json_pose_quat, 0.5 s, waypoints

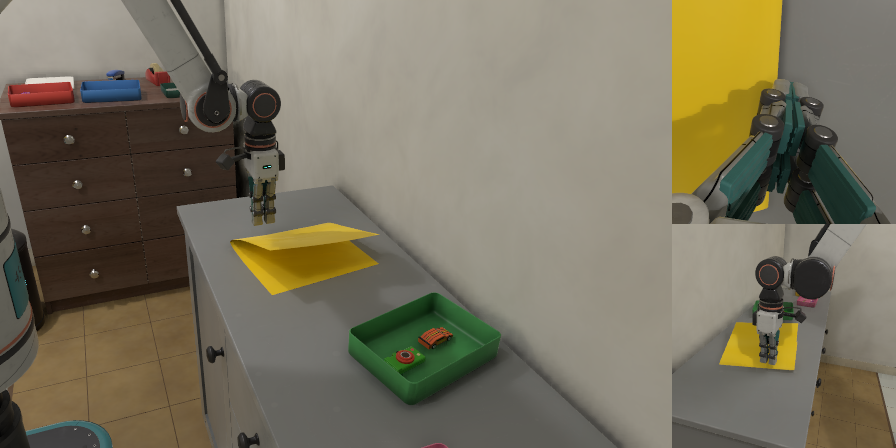R 620 20 54, 1 0 -100, 1 100 0, 0. Camera 314 -1028 580, 37 81 -45, 92 -40 4
{"arm": {"position": [0.620, 0.020, 0.054], "rotation": [0.006, 0.004, 1.000, 0.002], "gripper": 0.000}}

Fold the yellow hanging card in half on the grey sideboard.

{"arm": {"position": [0.584, 0.021, 0.019], "rotation": [0.002, 0.004, 1.000, 0.002]}}
